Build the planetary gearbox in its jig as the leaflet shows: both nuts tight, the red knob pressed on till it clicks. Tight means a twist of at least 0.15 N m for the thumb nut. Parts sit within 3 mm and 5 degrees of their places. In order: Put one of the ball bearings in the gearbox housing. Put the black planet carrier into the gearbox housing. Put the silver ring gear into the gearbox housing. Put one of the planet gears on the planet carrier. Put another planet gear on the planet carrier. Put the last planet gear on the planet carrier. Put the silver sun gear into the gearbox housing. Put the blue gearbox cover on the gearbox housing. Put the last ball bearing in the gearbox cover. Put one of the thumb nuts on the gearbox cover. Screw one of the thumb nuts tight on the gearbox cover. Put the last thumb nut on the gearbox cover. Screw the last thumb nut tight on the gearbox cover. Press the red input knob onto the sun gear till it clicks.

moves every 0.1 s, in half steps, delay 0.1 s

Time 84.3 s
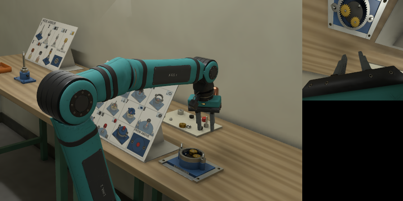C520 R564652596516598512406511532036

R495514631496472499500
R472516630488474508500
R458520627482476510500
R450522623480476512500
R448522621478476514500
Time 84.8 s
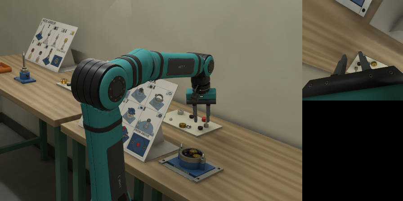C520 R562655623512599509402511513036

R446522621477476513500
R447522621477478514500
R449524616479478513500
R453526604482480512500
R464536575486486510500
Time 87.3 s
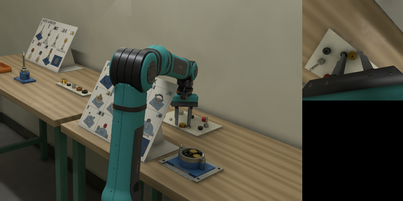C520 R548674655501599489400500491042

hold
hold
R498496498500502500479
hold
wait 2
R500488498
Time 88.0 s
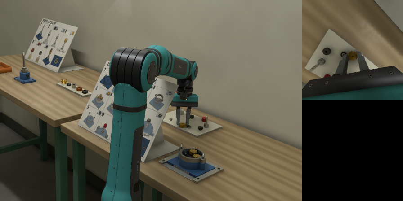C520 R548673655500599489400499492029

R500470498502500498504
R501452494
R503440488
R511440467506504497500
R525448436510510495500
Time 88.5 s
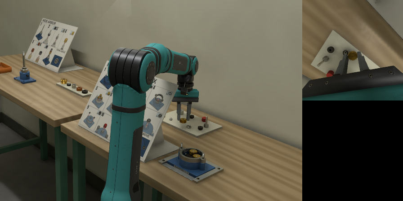C520 R549667654501600490400500492029

R536454405517516491500
R546460385521518487500
R549462376523520487500
R550464373524520486500
R550464371524520486500
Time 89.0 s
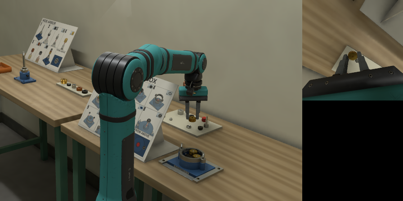C520 R557658635507600502400507503029

R548464370521520485500
R538466367517522489500
R523470363513524493500
R502476360506526499500
R477482360497526505500
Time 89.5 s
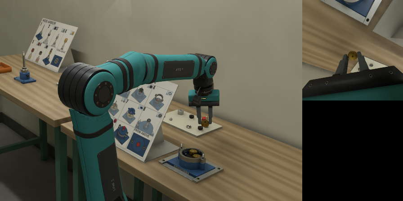C520 R565652608515598514403512519029

R451488363487526513500
R429496368478526520500
R415502373472526525500
R407506379469524527500
R418514398473520525500
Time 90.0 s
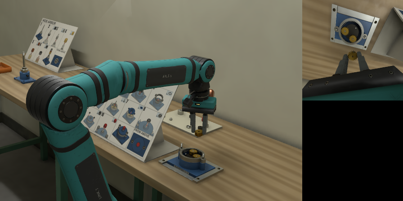C520 R553651582507600502407505536029

R438528428480514519500
R464542457488510512500
R484552479
R494546492497502504500
hold
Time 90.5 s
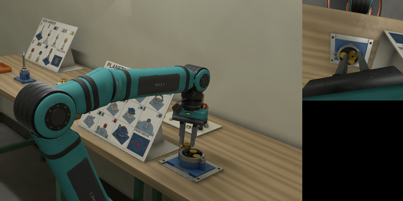C520 R543658570496599491410500544029

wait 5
R502500499
hold
hold
R504504498
R504508498500498500500
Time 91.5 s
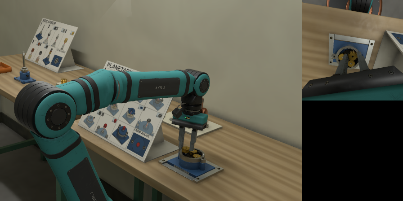C520 R543661570496599491410500544029

R504510498
hold
hold
R502498499
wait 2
R500500500
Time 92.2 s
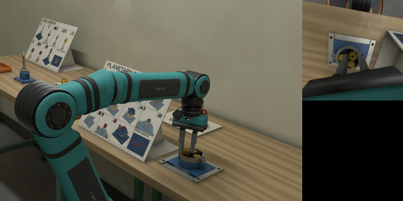C520 R544662570496599491410500543029

R500504500
R499506498
R499508498
R499508498
R500510500
hold
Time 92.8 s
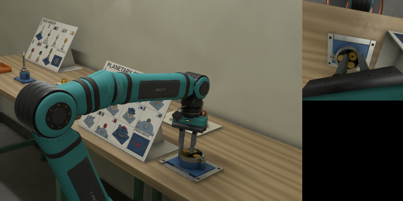C520 R543664570496599491410500543029

hold
hold
R501500497
hold
hold
R500500500500500500510
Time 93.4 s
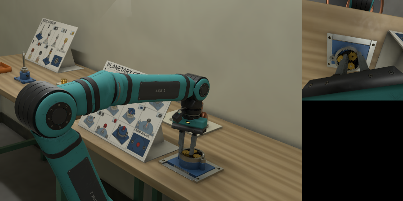C520 R544665570496599491410500543029

R500500500500500500507
hold
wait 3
R501478497
R502458499
R506440504502500499500
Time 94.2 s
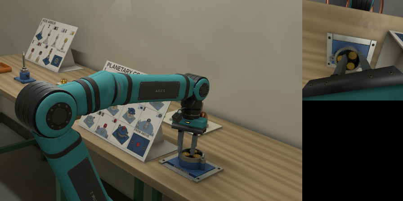C520 R543664570496599491410500543036

R513438514505500496500
R532448540513502490500
R554460567523504483500
R573474594531504476500
R584482608533504473500
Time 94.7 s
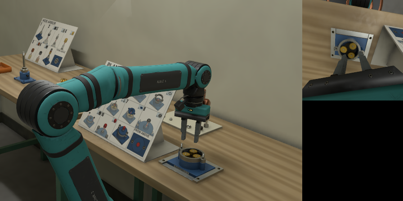C520 R547654575500600496410502543036

R582486620531504473500
R575490628529504478500
R562494634522506486500
R552498638516506492500
R540502642510506497500
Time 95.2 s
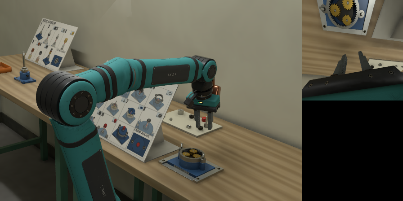C520 R563651599516597516412507547036

R531504643505504502500
R523506643503504505500
R521506642501504506500
R521506640500504507500
R520506641500504507500
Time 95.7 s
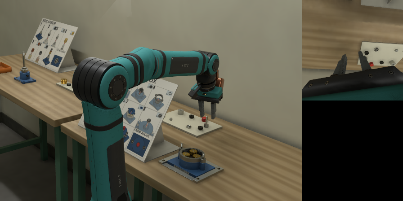C520 R569652627516597518414504551036

R521508637500504507500
R518514627501504506500
R511526591
R507538552502502503500
R501532521
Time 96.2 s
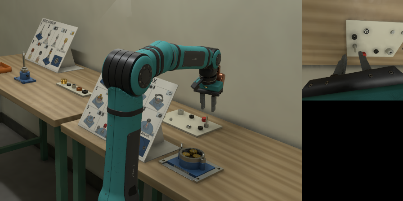C520 R574655654512598517415501553036

hold
hold
hold
hold
R499498498
hold
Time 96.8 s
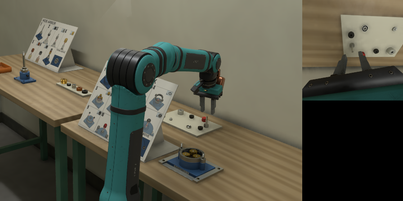C520 R574659657511598518415500553036

hold
R496496498
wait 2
R498512497500500500495
R498528497
R498540497
R498542497
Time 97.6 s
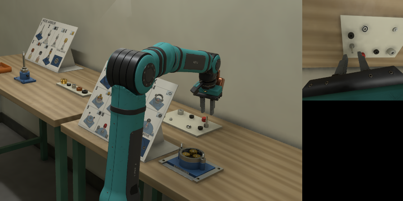C520 R574661657511598518415500553031

R498536497
R499528498
R499516498
hold
hold
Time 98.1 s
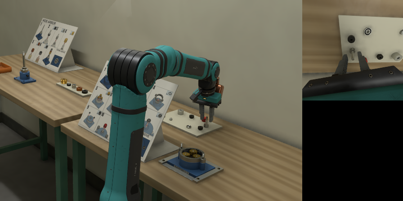C520 R574668657511598517415500553031

hold
R498498497500498500469
hold
hold
R499496498
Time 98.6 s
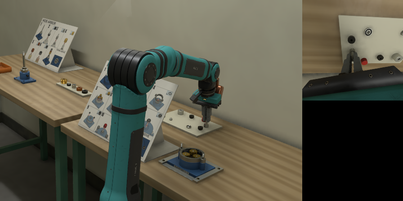C520 R574669657511598517415500553007

R497494499
R497478499
R499460498
R499444498
R500436496
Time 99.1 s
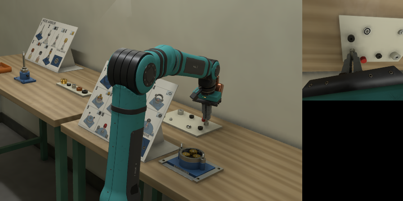C520 R574665657511598518415500553007

R497434492
R496436482
R493442458
R487450430500502500500
R484462399
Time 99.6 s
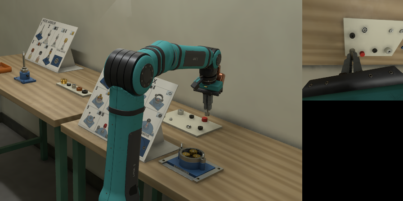C520 R573653653511598518415500553007

R481472378
R479478365
R478480360
R477482358499502498500
R477482358
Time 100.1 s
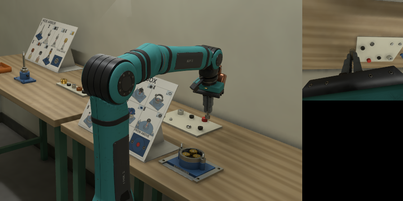C520 R569648629511598518415499553007

R474482358
R473484358
R466486358
R458490361498502501500
R447496365
